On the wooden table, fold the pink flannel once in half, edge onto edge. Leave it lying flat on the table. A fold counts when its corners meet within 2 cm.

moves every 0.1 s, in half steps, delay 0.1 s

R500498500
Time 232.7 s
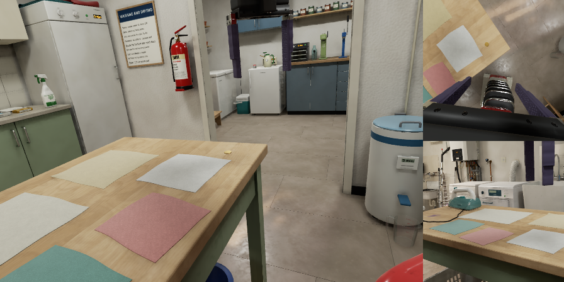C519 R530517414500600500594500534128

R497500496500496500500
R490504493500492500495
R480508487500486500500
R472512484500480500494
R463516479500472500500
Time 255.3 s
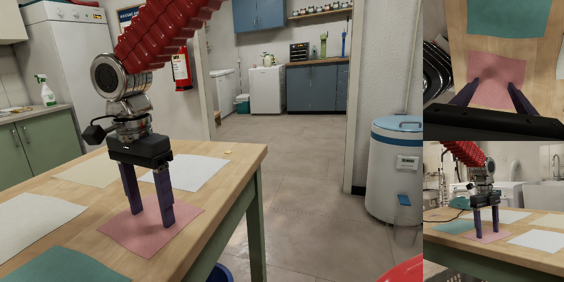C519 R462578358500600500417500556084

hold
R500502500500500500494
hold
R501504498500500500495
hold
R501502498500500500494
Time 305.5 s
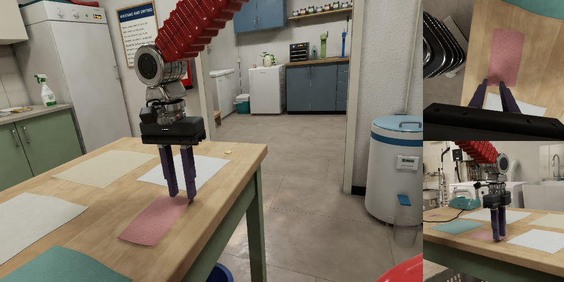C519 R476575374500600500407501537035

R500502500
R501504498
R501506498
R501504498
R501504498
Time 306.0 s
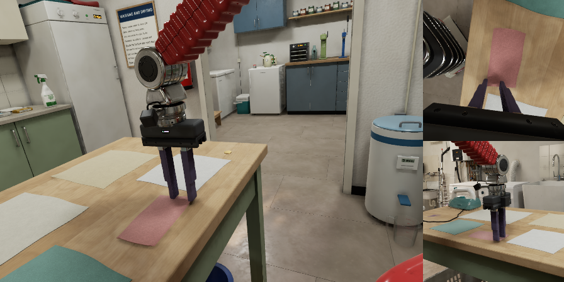C519 R476577374500600500407501537035

R501504498
R501504498
R500498500
hold
hold
hold
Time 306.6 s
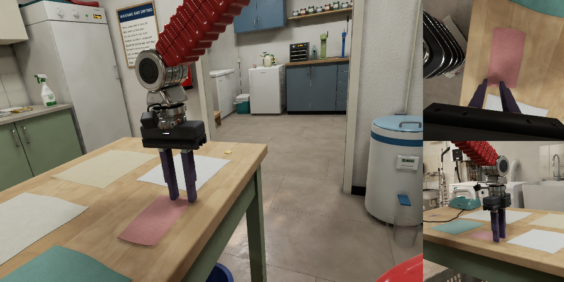C519 R476577374500600500407500537035

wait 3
R501492498
R500486500
R500480500
R502474501500500500515
R503462499
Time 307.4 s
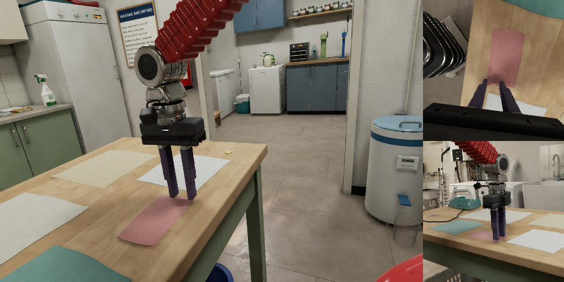C519 R476575374500600500407501537035

R500452500500500500531
R500446500
R499440502500500500540
R502438501500500500540
R502438501500500500540
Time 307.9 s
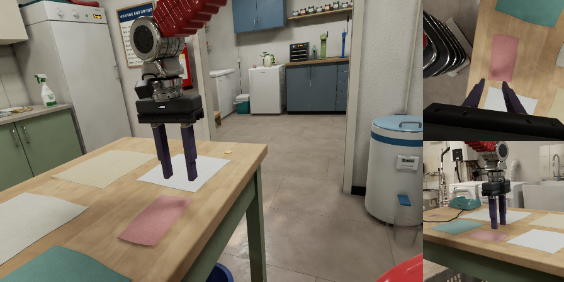C519 R476564374500600500407500537050

R501440498500500500539
R501444498500500500540
R500450500500500500536
R502456501500500500540
R502464501500500500533
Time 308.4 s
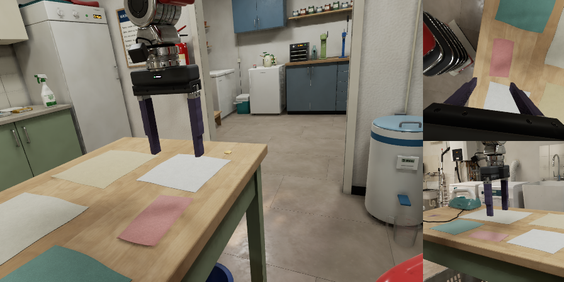C519 R476549374500600500407500537100

R502472501
R500484500
hold
hold
hold
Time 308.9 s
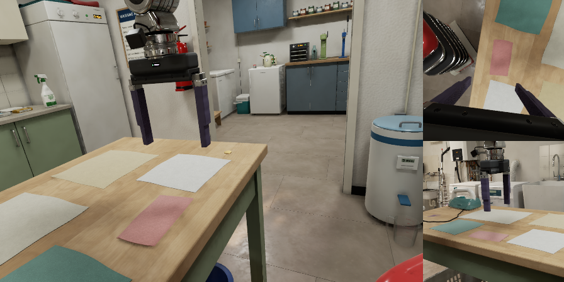C519 R476545374500600500407500537128

hold
hold
hold
hold
hold
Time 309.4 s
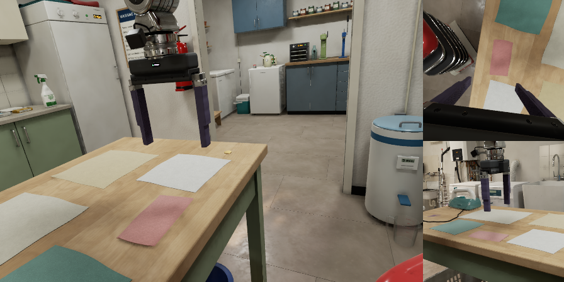C519 R476545374500600500407500537128

hold
hold
hold
hold
hold
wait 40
done
